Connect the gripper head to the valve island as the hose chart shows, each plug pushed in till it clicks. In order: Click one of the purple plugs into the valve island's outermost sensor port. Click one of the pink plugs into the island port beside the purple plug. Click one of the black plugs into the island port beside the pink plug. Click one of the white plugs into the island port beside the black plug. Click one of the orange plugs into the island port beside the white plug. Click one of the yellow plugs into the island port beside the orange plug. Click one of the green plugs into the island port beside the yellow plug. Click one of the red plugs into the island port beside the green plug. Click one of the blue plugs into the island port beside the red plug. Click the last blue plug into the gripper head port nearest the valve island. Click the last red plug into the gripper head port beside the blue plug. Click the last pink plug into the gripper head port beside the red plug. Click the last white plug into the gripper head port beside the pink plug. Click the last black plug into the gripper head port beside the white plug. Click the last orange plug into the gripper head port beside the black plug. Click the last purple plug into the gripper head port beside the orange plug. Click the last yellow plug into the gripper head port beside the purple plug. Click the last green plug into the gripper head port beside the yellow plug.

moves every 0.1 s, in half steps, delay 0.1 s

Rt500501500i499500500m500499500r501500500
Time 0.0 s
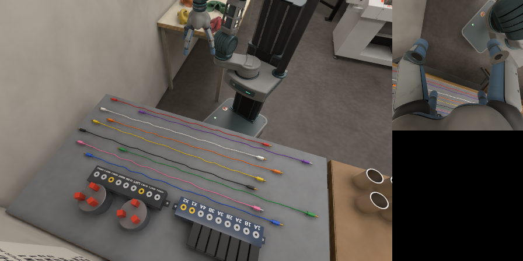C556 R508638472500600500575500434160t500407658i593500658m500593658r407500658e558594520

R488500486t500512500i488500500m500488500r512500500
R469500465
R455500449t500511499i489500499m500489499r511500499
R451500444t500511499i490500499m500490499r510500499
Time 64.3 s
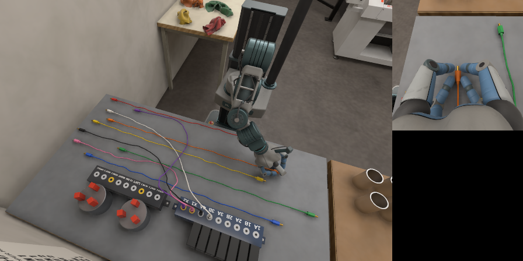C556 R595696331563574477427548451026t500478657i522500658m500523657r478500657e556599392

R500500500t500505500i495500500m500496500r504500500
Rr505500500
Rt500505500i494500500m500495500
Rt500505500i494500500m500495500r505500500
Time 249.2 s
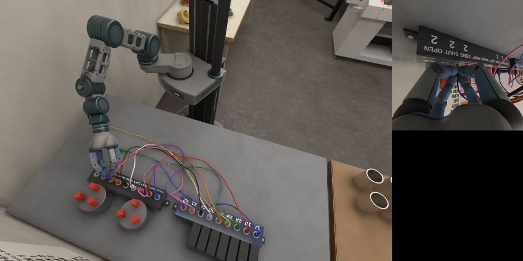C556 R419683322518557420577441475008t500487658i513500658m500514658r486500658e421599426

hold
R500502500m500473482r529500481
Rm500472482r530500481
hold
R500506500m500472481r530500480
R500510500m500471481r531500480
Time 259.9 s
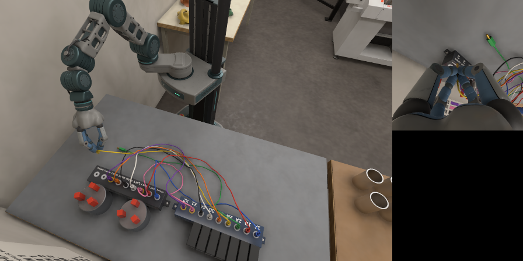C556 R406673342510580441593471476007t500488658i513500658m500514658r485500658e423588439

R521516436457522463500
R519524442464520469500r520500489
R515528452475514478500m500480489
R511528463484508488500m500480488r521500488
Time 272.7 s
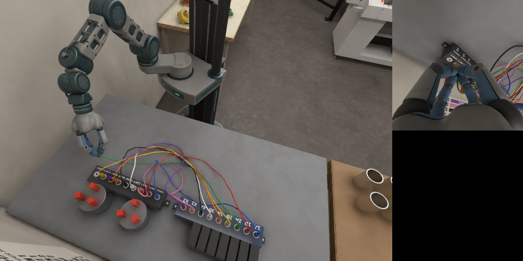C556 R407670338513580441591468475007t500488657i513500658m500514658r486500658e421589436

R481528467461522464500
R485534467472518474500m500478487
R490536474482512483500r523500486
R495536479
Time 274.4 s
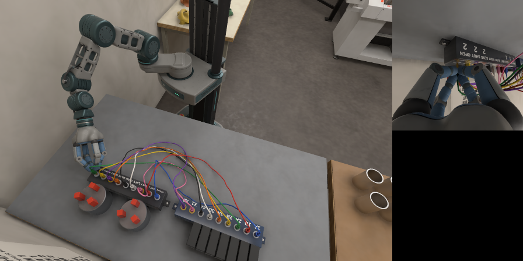C556 R403682328519557420576440475008t500488657i513500658m500514658r486500659e412601430

R500506500m500472482r529500481
R500506500
Rm500471482
Rr530500480
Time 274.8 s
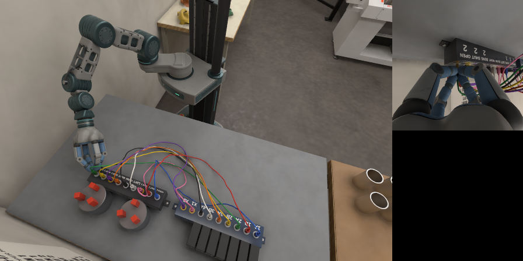C556 R403683328519557420576440475007t500488657i513500658m500514658r486500659e411601430

Rm500471481
Rm500470481
R500502500r531500479
R500504500m500470480
R500508500m500469480r531500478
R500514500r532500478
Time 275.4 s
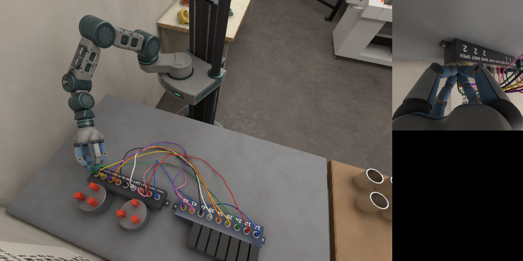C556 R403683328519556420576440475007t500488657i513500658m500514658r486500659e411602429

R500520500m500469479
R500524502504500501500m500468479r532500477
R500524502506500501500r533500477
R500526502514500502500m500468478
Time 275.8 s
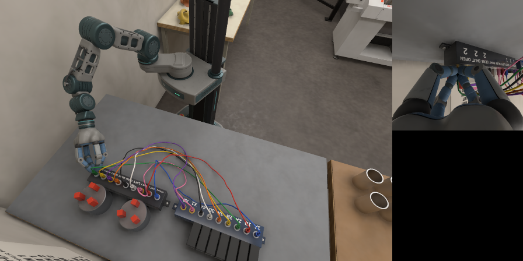C556 R403685328518556419576440476007t500488657i513500658m500514658r486500658e411603429

R500522500529500506500m500467478r533500476
R500516498543500508500
R500510500551502509500m500467477r534500476
R500508500549502509500m500466477
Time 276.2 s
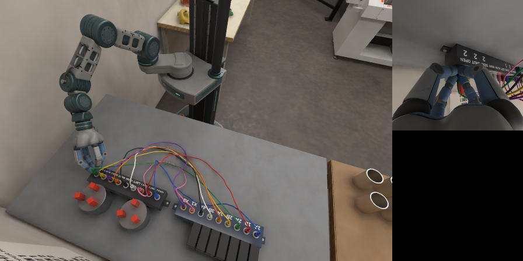C556 R403685328515574435579452463007t500488657i512500658m500514658r485500658e416598425

R500508502535502507500r535500475
R499508504520502503500t500505500i494500499m500484491r517500490
R499506504m500494497r507500497
R499502504t500505500i494500499m500496498r504500498
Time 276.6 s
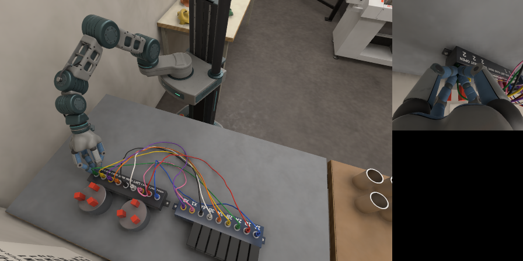C556 R403684329512584446580460456007t500490658i511500659m500515659r484500659e419597422

R500498502t500503498i495500497m500493497r507500497
R500496502t500503497i494500496m500491496r509500496
Rt500505497i492500496m500492497r508500497
hold
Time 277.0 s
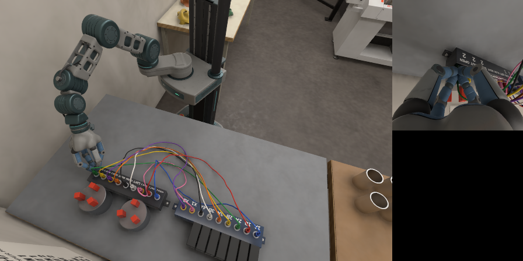C556 R403684329512584448580461455002t500490658i511500658m500511657r488500658e419597422

Rt500504498i493500497
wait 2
R500500500t500502498i496500497m500496498r504500498
R500500502t500497499i502500498m500501499r500500499
R499494506t500492500i507500499m500506500r495500500
R498486512t500496500i503500500m500502500r499500500
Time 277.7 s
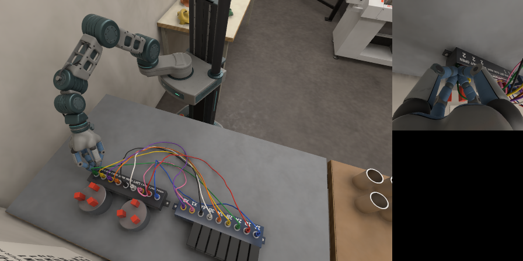C556 R403684329512584448580461455005t500488657i513500658m500512657r487500658e419596422

R497476524t500490500i510500500m500509500r491500500
R495468538m500508500
R496450558
R501434575t500499500
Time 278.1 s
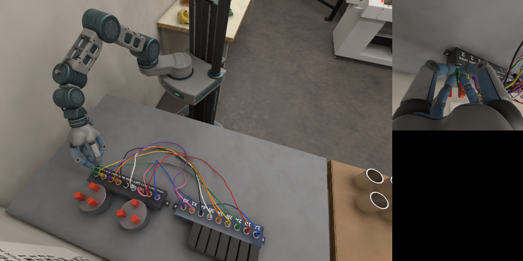C556 R402679334512584447580461455022t500478657i521500657m500520657r480500658e419593427

R506422584i501500500
R512420585i499500500
R516418583i499500500
R518416583
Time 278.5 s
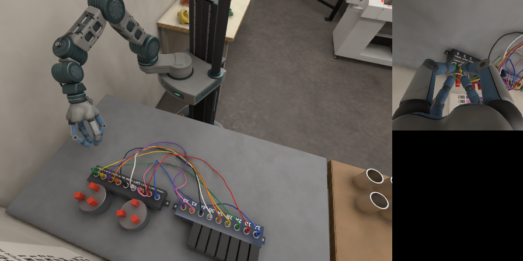C556 R404662353512584447580461455026t500477657i523500657m500523657r478500658e426581449

R521420580
R522426572t500497500i503500500m500503500r497500500
R520438559t500485500i515500500m500515500r485500500
R517450547t500484500i517500500m500516500r483500500
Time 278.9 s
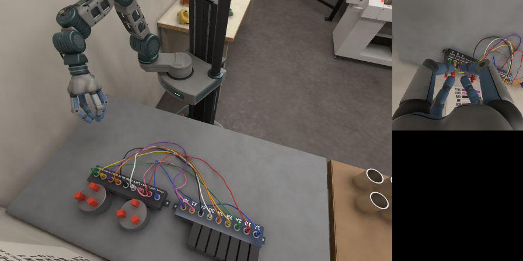C556 R408646369511584447580461455030t500475657i524500657m500524657r476500658e433576465

R510470528i513500500r487500500
R505488509
hold
hold
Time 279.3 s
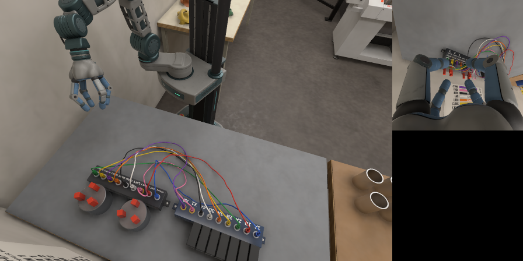C556 R410640373512584448580461455059t500461657i539500658m500539658r461500658e435575468

hold
hold
R500500500
hold
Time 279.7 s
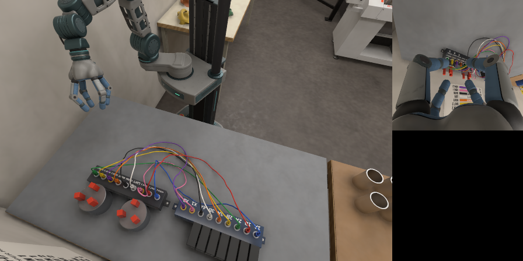C556 R410640373512584448580461455059t500461657i540500658m500539658r460500658e435575468

hold
hold
hold
hold
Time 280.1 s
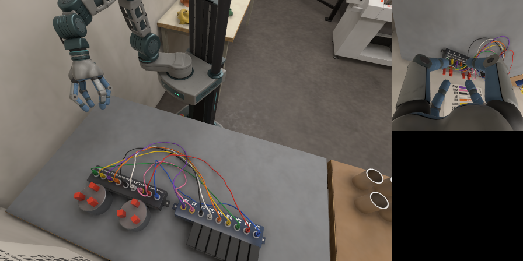C556 R410640373512584448580461455059t500461657i540500658m500539658r460500658e435575468

done
